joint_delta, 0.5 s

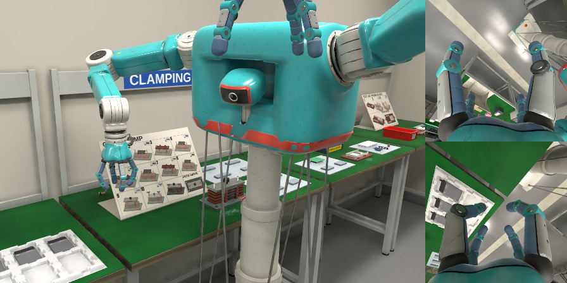R joints 55 65 -82 125 65 -72 -5, 327 -267 228, 0 0 -100, 18 98 0, 50, tips 0 -31 123, 32 0 123, 0 32 123, -32 0 123. L joints 89 73 -52 95 -72 115 -42, 428 336 616, 0 0 -100, 0 -100 0, 126, tips 0 73 123, 73 0 123, 0 -73 123, -73 0 123. Torso joints 676. Base. Camera 778 636 614, -65 -72 -25, -75 67 2

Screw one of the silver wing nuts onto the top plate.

R472717534570577559439501t500500500i500500500m500501500r500500500 B500500500
